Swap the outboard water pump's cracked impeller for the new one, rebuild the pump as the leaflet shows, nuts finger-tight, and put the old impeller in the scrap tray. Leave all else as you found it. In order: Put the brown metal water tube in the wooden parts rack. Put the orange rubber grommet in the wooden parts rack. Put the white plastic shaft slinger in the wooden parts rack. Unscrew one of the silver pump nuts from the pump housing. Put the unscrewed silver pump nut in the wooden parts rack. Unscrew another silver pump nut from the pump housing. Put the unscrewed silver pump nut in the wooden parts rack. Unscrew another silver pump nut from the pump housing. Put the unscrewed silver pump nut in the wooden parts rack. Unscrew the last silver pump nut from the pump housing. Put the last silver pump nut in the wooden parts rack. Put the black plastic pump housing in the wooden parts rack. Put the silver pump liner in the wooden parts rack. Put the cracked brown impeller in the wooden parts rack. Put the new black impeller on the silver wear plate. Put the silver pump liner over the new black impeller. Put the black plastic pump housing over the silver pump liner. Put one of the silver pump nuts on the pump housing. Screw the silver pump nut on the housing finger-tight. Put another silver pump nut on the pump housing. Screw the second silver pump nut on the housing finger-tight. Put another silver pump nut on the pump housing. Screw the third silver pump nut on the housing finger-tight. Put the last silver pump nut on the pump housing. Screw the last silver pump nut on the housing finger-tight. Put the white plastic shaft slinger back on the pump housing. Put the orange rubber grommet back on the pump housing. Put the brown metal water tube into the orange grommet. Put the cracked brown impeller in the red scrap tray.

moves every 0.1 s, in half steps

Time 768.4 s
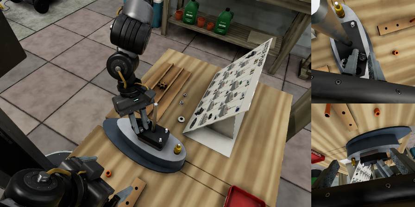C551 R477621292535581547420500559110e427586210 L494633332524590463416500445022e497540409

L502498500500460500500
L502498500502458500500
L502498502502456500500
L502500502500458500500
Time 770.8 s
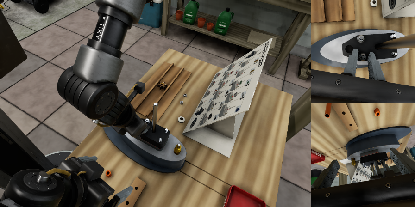C551 R477621292535581547420500559110e428586210 L494632334531590531571500430022e490526349

L498500502500458500500
L498502502500460500500
L500502500500474500500
L500500500
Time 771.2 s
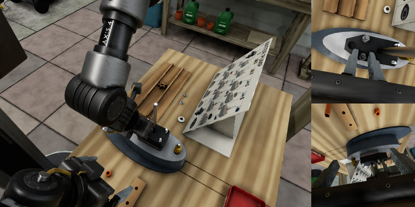C551 R477621292535581547420500559110e428586210 L493633334522590538587499451022e490528349

hold
hold
L500500500500500500478
hold
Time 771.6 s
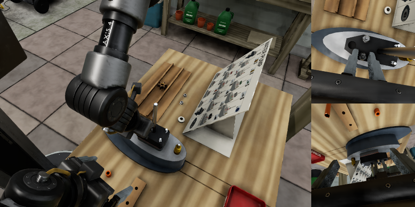C551 R477621292535581547420500559110e428586210 L493633334522590538587499451022e490528349

hold
hold
hold
hold
L500500500500510500500
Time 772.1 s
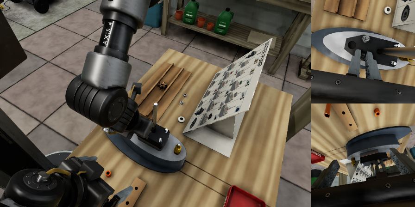C551 R477621292535581547420500559110e428586210 L493633334522590538587500451012e490528349

L500500500500526500500
L500498500500538500500
L500498500500542500500
L500500500500542500500e498486500
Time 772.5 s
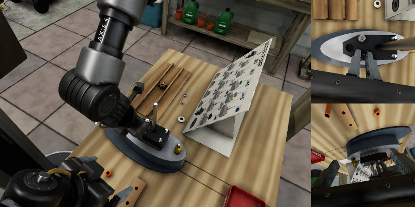C551 R477621292535581547420500559110e428586210 L494633334531590531571499430012e490527349

L500500500502542500500
L500500500502542500500
L500498498500542502500
L500498498500542502500
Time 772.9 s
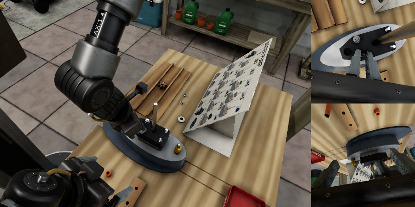C551 R477621292535581547420500559110e428586210 L494633333539590520547500412012e491525350

L500498498500542500500
L502498498500542500500
L502498498500542500500
L500498498500542500500
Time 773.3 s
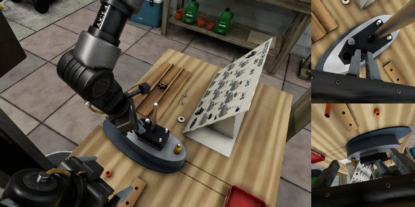C551 R477621292535581547420500559110e428586210 L494633333543590508519500402012e492524355

L500498498500540500500e516514543
L500498498500540500500
L500498498500542500500
L500500498500542498500e517518559
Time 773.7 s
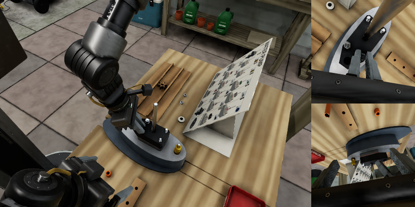C551 R477621292535581547420500559110e428586210 L494633333543590495490500401012e495526364

L502498498500542498500e519530574
L500498498500542500500
L500498500500542500500
L500498500500542500500
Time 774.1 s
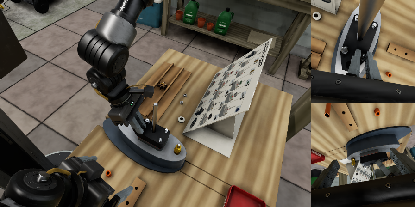C551 R477621292535581547420500559110e428586210 L494633332540590483461500408012e499531378

L500498500500542500500
L500498500500542500500
L502498500500542500500
L500498502500542500500
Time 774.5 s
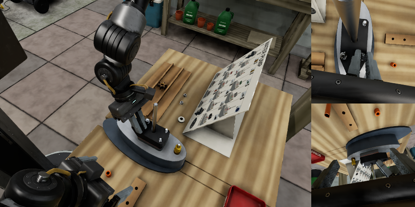C551 R477621292535581547420500559110e428586210 L494633332533590472435500424012e499535394

L500498502500542498500
L500498502500542498500
L500498500500542500500e490508553
L500498500500532500500
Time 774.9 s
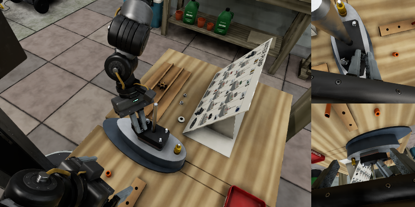C551 R477621292535581547420500559110e428586210 L494633332523590463416500446012e498539407

L500498502500516500500
hold
hold
hold
L502498502500500500515
